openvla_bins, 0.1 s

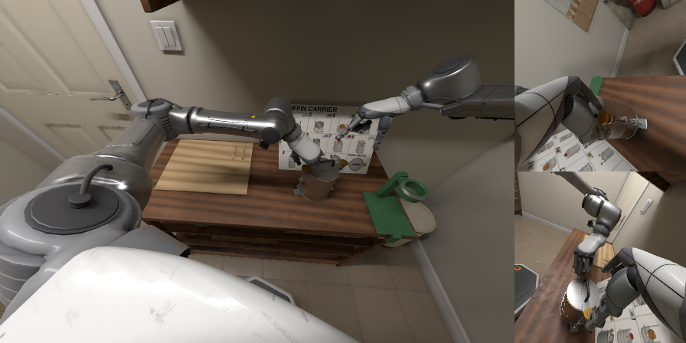R 315 -95 542, -15 71 68, -94 -32 13, 71, tips 9 -10 133, 16 108 136, 6 47 81, -11 43 71. L 175 -18 628, 22 39 90, -76 -50 40, 22, tips 14 -24 134, 16 -78 136, 6 -46 80, -11 -43 72. Base. Head 25 51. Camera 659, 0 -63 -78

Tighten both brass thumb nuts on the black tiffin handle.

130 125 130 120 137 140 176 128 128 128 128 128 128 128 128 128 128 128 128 128 128 128 128 128 128 55 128 128 128 128 128 128 128 128 128 128 128 128 128 128 128 128 128
